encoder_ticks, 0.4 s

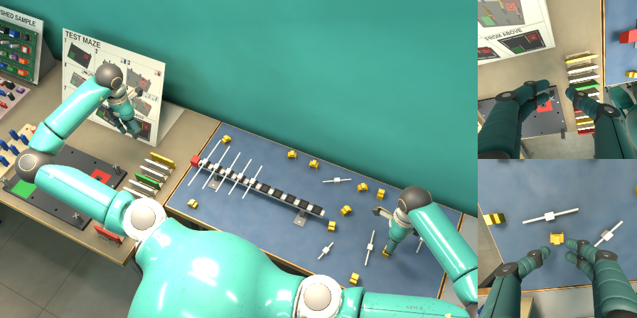R joints 127 108 -91 129 105 -85 51, 395 -341 71, 1 0 -100, 100 -9 0, 22, tips 0 -20 145, 12 19 147, -12 19 147. L joints 131 123 -82 111 -71 106 -88, 362 486 169, 0 1 -100, -28 -96 -1, 24, tips 0 21 145, 12 -20 146, -12 -20 147. Torso joints 336. Base. Camera -244 -263 1262, 49 30 -82, 45 -89 -5
3498,3282,1015,3512,3239,1085,2631,22,0,-20,145,12,19,147,-12,19,147,3541,3452,1116,3311,1236,3249,1048,24,0,21,145,12,-20,146,-12,-20,147,336,0,0,2048

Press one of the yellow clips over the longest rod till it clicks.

3455,3273,995,3527,3199,1138,2649,22,0,-20,145,12,19,147,-12,19,147,3541,3452,1116,3310,1236,3249,1048,25,0,21,145,12,-20,146,-12,-20,147,336,0,0,2048
